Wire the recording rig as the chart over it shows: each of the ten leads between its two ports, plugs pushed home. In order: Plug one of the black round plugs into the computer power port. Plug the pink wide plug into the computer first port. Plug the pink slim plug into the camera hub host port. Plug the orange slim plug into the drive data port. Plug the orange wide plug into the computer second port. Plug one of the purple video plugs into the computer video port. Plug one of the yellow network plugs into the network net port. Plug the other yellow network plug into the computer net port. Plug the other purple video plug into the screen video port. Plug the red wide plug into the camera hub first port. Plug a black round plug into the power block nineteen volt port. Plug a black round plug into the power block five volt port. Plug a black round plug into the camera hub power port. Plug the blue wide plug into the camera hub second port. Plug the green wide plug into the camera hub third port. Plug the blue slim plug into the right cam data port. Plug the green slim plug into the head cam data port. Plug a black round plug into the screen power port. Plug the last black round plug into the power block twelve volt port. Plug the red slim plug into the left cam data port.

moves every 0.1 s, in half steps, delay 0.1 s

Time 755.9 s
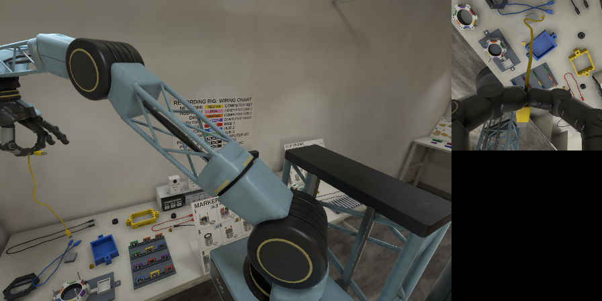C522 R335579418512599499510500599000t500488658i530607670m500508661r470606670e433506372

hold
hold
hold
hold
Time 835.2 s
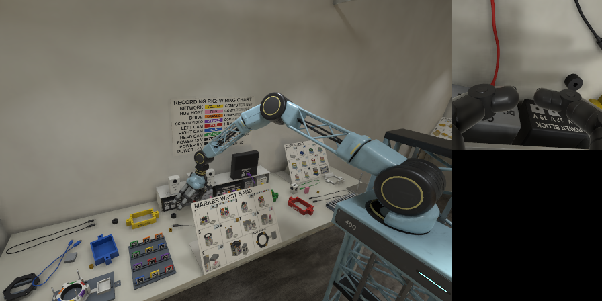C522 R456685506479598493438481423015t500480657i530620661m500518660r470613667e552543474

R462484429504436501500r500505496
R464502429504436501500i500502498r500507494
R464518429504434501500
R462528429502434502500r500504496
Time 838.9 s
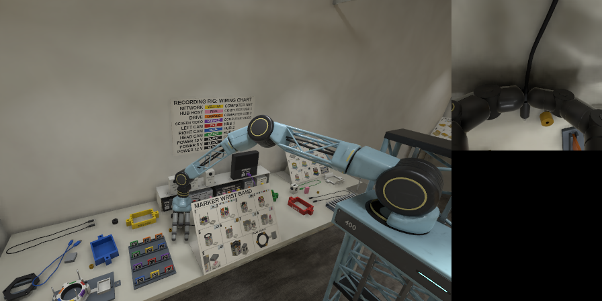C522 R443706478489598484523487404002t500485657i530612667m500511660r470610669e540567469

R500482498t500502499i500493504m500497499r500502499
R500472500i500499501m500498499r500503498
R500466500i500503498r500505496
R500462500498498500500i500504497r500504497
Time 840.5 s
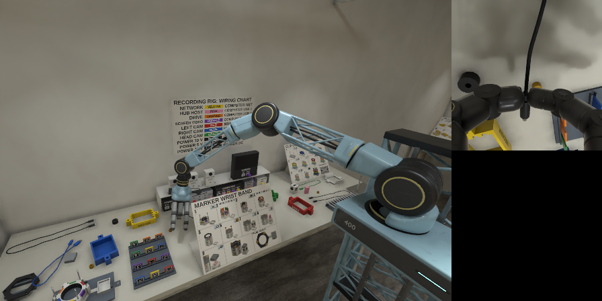C522 R442690478488598483522486403002t500485657i530609668m500510660r470616665e544552470

R501416516498520500500t500505497i500492504m500491495r500495504
R502434519498534500500t500507497m500490495r500493504
R502456527500548498500i500495502m500489494
R501476533498558498500m500490495r500497502
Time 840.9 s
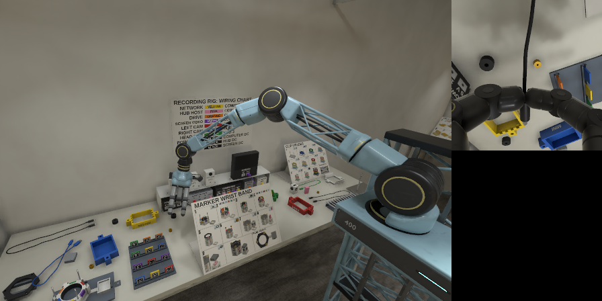C522 R443668481485598486506487401000t500486657i530598675m500508659r470607670e548537469

R502492539498566500500i500501500r500498501
R503498544500570500500t500507496i500503499r500499500
R503498544500572498500t500508496m500489493r500500499
R502502539500572498500m500488493r500499500
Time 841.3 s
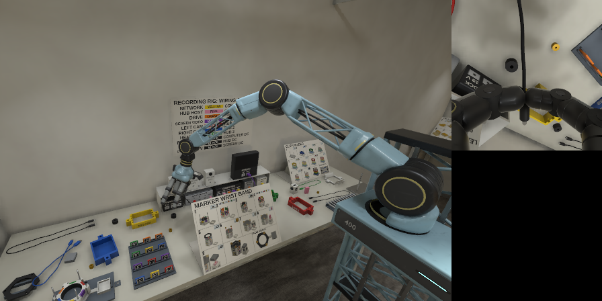C522 R443665488481598492466486407000t500486658i530598675m500508660r470603673e547530465

R500512537502564500500t500509495m500487492r500496502
R502526531502554500500i500499500m500486492
R501550523500542500500t500510494i500498501m500485491r500495502
R501572516500530498500
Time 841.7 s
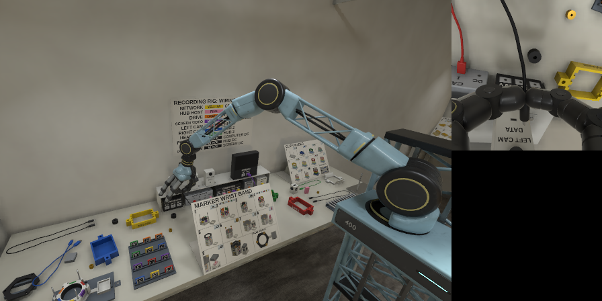C522 R443667498480598502422486439000t500487658i530599674m500508660r470600674e541530459

R499590512502518498500i500497501r500497502
R500598508502508500500
R501594506
R499582506502502500500
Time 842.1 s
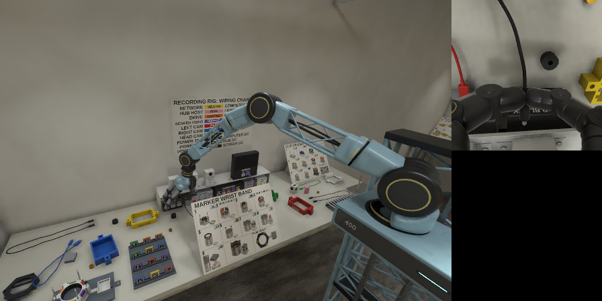C522 R443685501482598505413486452000t500487658i530595676m500508660r470597676e535543458

R495562505
R495544505
R499522506t500508495i500499501m500487492r500499500
Rt500506497m500491495
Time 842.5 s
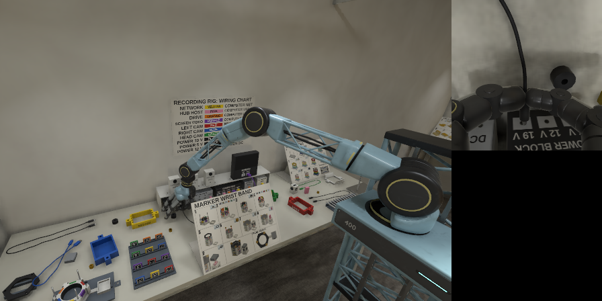C522 R442699502482598506413487453000t500487658i530595676m500508660r470596676e532555458

R500500500t500505497m500493496r500499500
hold
R502500500498500502500
R502502500492498498500
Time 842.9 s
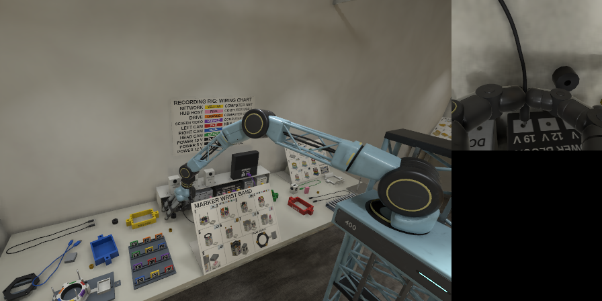C522 R442700503482598506413487453000t500487658i530594677m500508660r470594676e532556459

R501502504486494497500
R499504504482492496500
R501502506480494496500t500505497m500491495
R500500502488496497500t500506496m500490494
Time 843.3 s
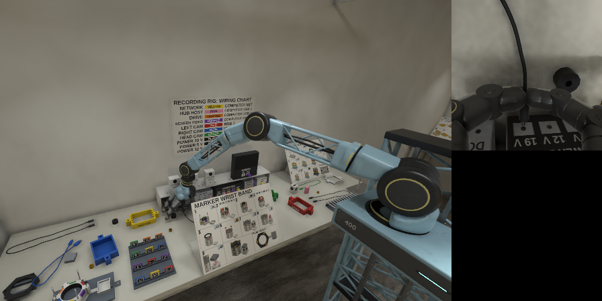C522 R443701503483599497414484451000t500487658i530594677m500508660r470594676e535562463

Rt500507496m500489493
Rm500490494
Rt500504498m500493496
R500500502498500500500
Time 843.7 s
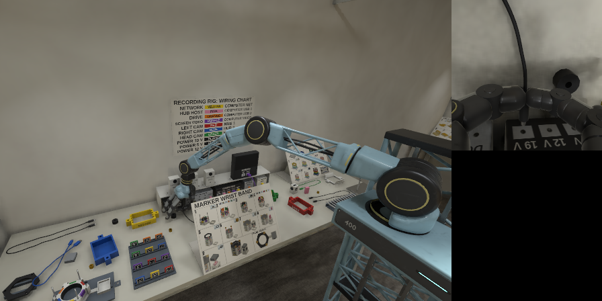C522 R442701503485599492415483451000t500487658i530594677m500508660r470594676e536566465

R499500504
R496500507
R496500509
R496500507
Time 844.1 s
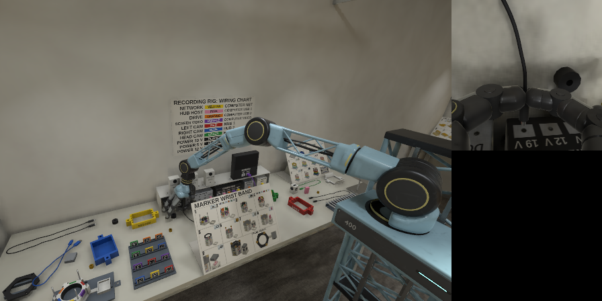C522 R442701504485598491415483451000t500487658i530594677m500508660r470594676e536567465

R497498505
R499498504
R500500502
R499500504
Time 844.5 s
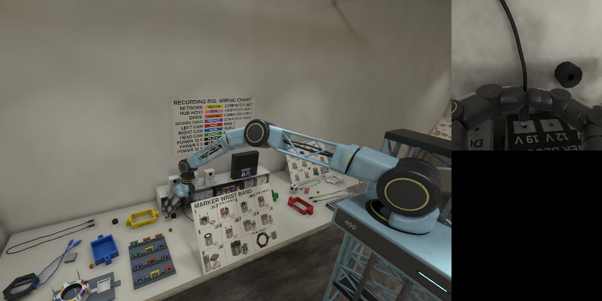C522 R441701505485598491415483451000t500487658i530594677m500508660r470594676e536569465

hold
R498498502
R498500502
hold
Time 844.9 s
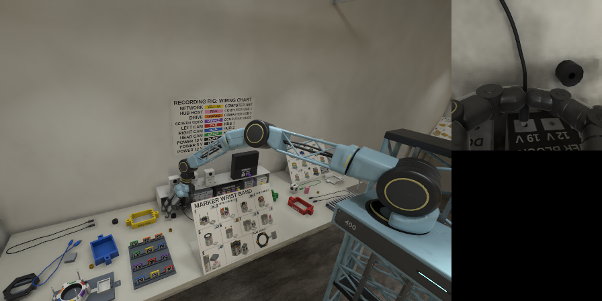C522 R441701506485598491415483451000t500487658i530594677m500508660r470594676e536570465

hold
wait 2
R500498502
hold
R500500502
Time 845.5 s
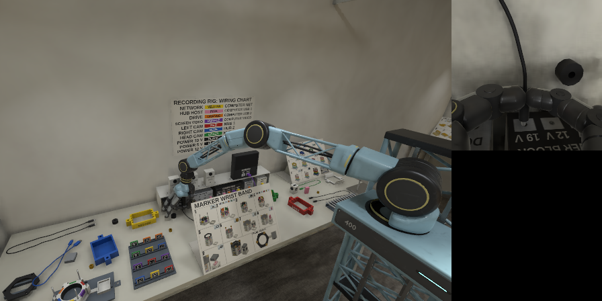C522 R441701506485598491415483451000t500487658i530594677m500508660r470594676e536570465

R499500504
hold
hold
R500498502t500506497m500491495
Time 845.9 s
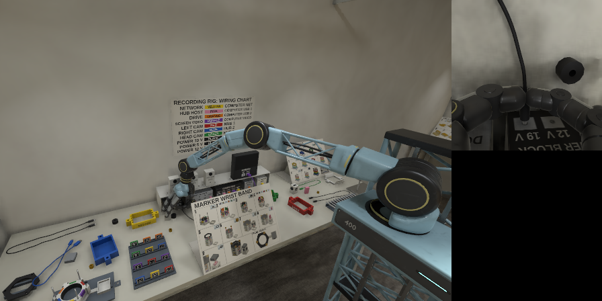C522 R441701507485598491415483451000t500487658i530594677m500508660r470594676e536571465

Rm500490494
Rt500507496m500488493
Rt500508495m500487492
Rt500511494i500501499m500483489r500501500
R497496503505498503500t500513492m500480486
R494494507510496508500
R492490507514496509500t500513492m500479486r500499500
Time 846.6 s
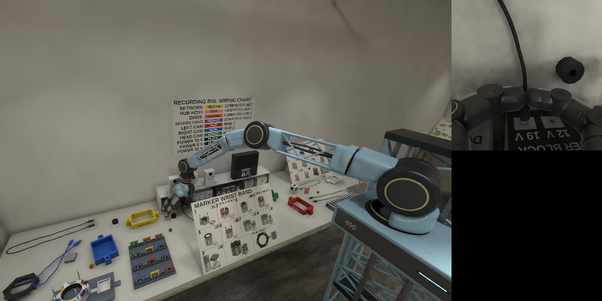C522 R440701507484598492415483450000t500488658i530594676m500508661r470595676e536570465

R492488507514496509500
R492488509511498506500
R494490511
R491490512t500515490m500479485
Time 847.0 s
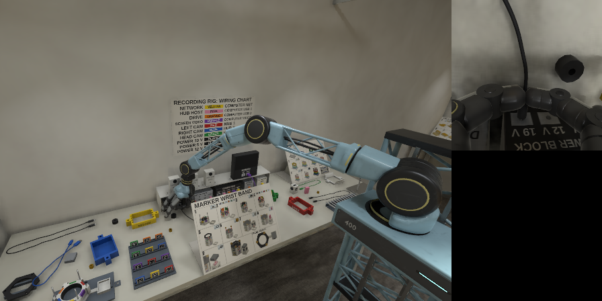C522 R440701507479598500417482447000t500487659i530595676m500507661r470594676e536564464

hold
R494490509
R494490511
R494490511
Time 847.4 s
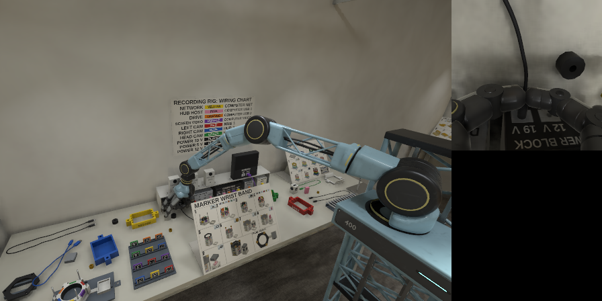C522 R439701508479598500417482447000t500487659i530595676m500507661r470594676e536565464

R493490513
hold
R491490512
hold
hold
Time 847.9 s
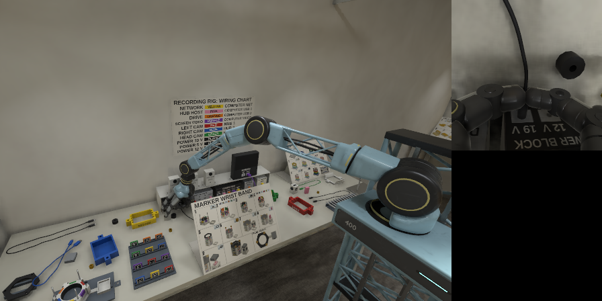C522 R439701508480598500417483447000t500487659i530595676m500507661r470594676e536565464

R494488509
R497488505r500501500
R498490502t500510493i500507497m500486490r500508496
R498492500t500500497i500517491m500499496r500517491
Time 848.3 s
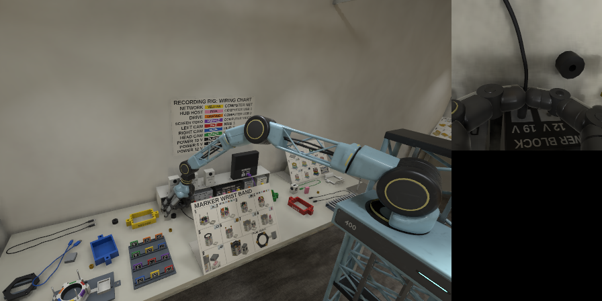C522 R439701508479598500417482447000t500487659i530595676m500507661r470595676e536564464

Rt500494500i500522487m500509499r500522486
R498492498t500493500m500511500r500520486
R501488494t500493499i500514489m500510501r500515489
R504482493t500495499m500504501
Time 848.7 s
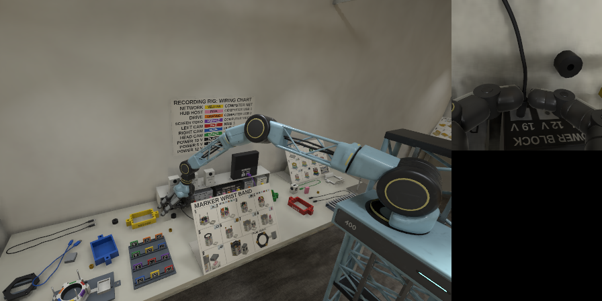C522 R439700508479598500417482447004t500484658i530614666m500511659r470613666e536563464

R504470491t500498499m500501500
R505452495t500504500m500498500
R511424504t500502500m500499499
R517396516t500504499i500498502m500495498r500498502
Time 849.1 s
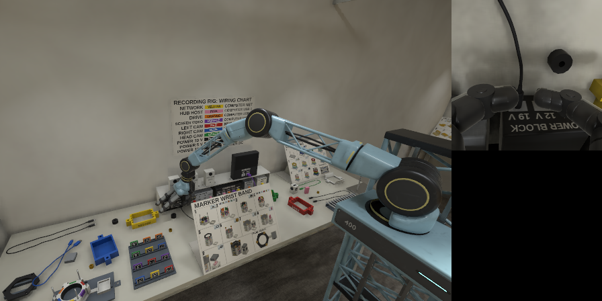C522 R440694506479598501417482446014t500480658i530624657m500518660r470625657e537556464

R521384525502498498500t500501500i500501500m500499500r500499500
R525386526t500504501m500496501
R528394533502498498500t500504501m500496501r500501499
R534400544504498499500t500504500m500495500
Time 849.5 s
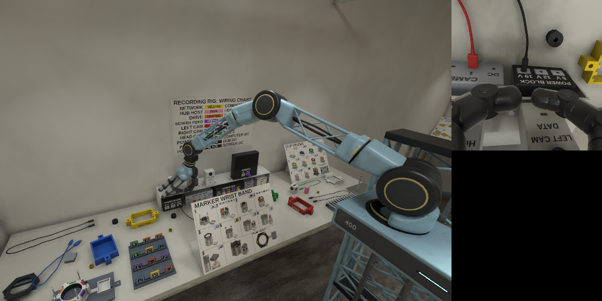C522 R444671511479598502418483445008t500483658i530625657m500515660r470621660e543537464

R543414556505498497500t500504500m500495500
R553430569507498497500t500504500m500495500
R561450580507496497500t500504500
R565462588508496500500t500502499m500496498r500502498
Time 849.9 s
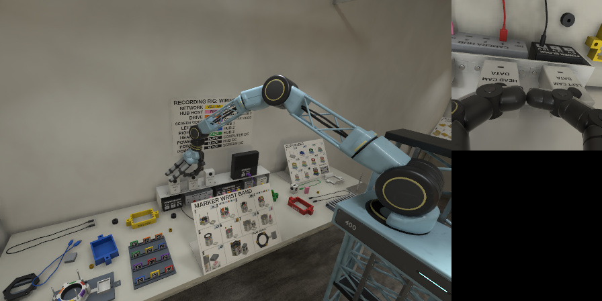C522 R453652522479598506419486443000t500487658i530624658m500509660r470623659e551525466

R569470590508496500500t500507496i500497502m500488493r500499501
R568474586509496498500t500511492i500494505m500481487r500495504
R544486554t500512492i500491507m500480487r500492507
R515496517t500512492i500493505r500492507
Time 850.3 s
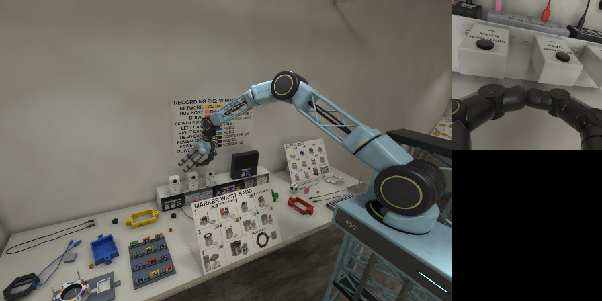C522 R465646539479597511420490440000t500489658i530620661m500507660r470622660e561521471

Ri500495503r500492506
R498500498i500499501r500494505
Ri500502499 B501500500
Ri500503498r500498501 B504500500
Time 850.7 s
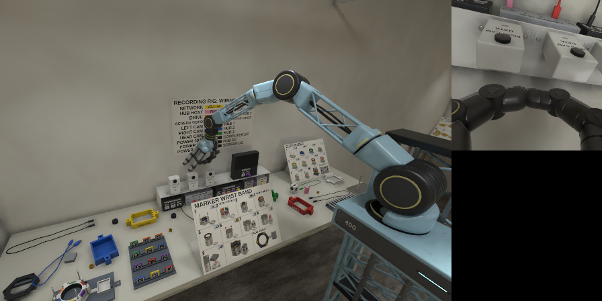C522 R469645544480597512421491440000t500490657i530606672m500506659r470610669e562521472

Ri500501499r500497502 B510500500
Rr500496503 B517500500
Ri500498501 B524500501
Ri500496502r500499500 B531500501
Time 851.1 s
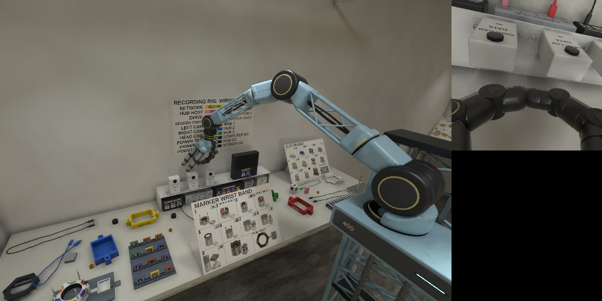C522 R466645542480597512421491440000t500490657i530607670m500506659r470607671e558521470

Ri500496502r500502498 B537500500
Ri500496502r500503498 B544500500
Ri500496502r500497502 B550500500
Ri500496502r500495503 B555500500
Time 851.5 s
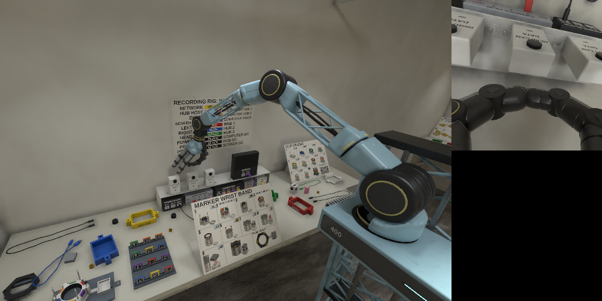C522 R452645535480597512421491440000t500490657i530603673m500506659r470607671e544521463

Ri500496502r500497501 B559500500
Ri500496501r500499500 B563500500
Ri500497501r500498501 B567500500
Ri500497501r500495502 B570500501
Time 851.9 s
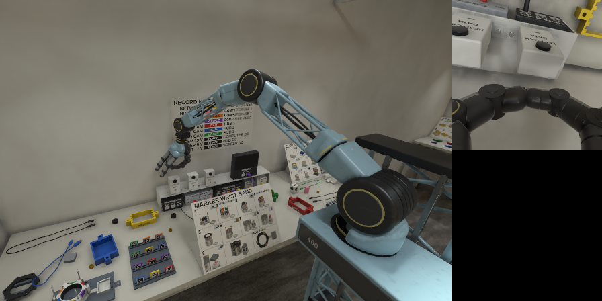C522 R433645525480597512421491440000t500490657i530599675m500506659r470602673e522521452

Ri500498501r500496502 B571500501
Rr500497501 B572500500
Rr500497501 B574500500
Rr500497501 B574500500
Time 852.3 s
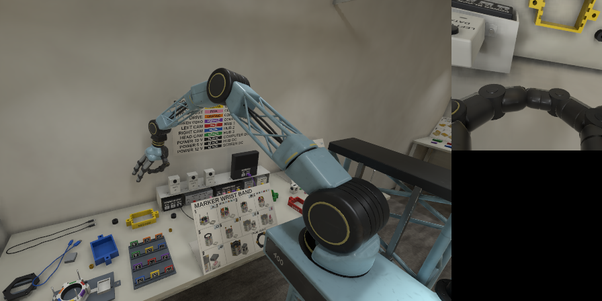C522 R402645509480597512421491440000t500490657i530595676m500506659r470598675e495521438

Rr500498501 B573500500
B571500500
B568500500
B565500500
